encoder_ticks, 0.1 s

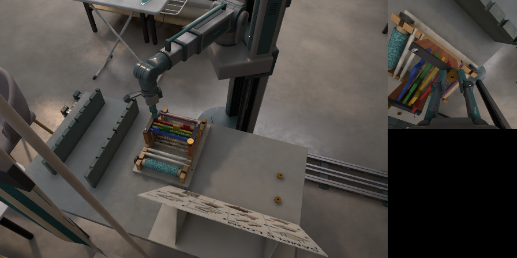R joints -42 96 70 70 0 -96 -147, 496 395 179, 0 0 -100, 15 -99 0, 25. Torso joints 704. Base. Camera 491 1188 1109, -13 -58 -81, -97 22 -1
1576,3140,70,70,2048,955,377,25,704,0,0,2048

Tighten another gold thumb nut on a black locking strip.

1576,3140,70,70,2049,955,802,0,704,0,0,2048
